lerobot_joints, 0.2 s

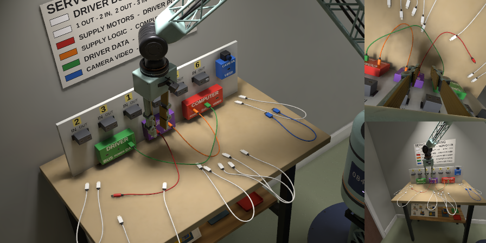R joints 33 32 96 -4 48 50, 686 -456 121, 2 -8 -100, 99 17 1, 42. Torso joints 61. Base. Camera 1314 684 1198, -41 -65 -64, -81 59 -8
{"j1.pos": 33.4, "j2.pos": 32.1, "j3.pos": 96.4, "j4.pos": -4.4, "j5.pos": 48.2, "j6.pos": 49.9, "grip.pos": 24, "t1.pos": 60.8, "forward.pos": 0.0, "left.pos": 0.0, "turn_left.pos": 0.0}

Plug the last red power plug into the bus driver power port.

{"j1.pos": 31.5, "j2.pos": 33.3, "j3.pos": 93.5, "j4.pos": -3.4, "j5.pos": 49.8, "j6.pos": 42.1, "grip.pos": 24, "t1.pos": 60.6, "forward.pos": 0.0, "left.pos": 0.0, "turn_left.pos": 0.0}
